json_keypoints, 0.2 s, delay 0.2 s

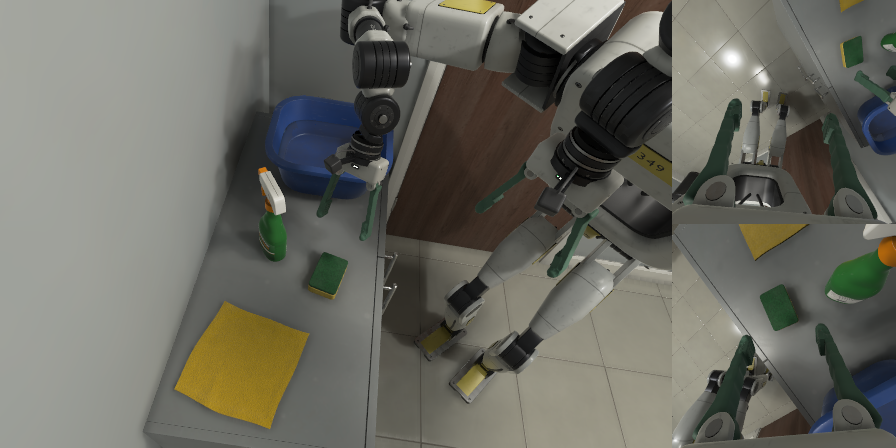R 505 -340 138, 31 20 -93, 29 -95 -11, 95. L 430 -57 372, 0 0 -100, 0 -100 0, 124. Camera 925 15 861, -45 -40 -80, -78 62 12
{"right": {"points": [467.8, -364.8, 249.9, 488.4, -285.5, 145.0, 521.4, -394.9, 132.0]}, "left": {"points": [430.0, -57.0, 492.4, 430.0, -128.9, 372.4, 430.0, 15.1, 372.5]}}

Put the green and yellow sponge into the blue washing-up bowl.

{"right": {"points": [504.9, -324.4, 225.0, 517.4, -258.0, 110.4, 552.5, -367.5, 108.5]}, "left": {"points": [430.0, -57.0, 492.7, 430.0, -129.1, 372.7, 430.0, 14.9, 372.7]}}
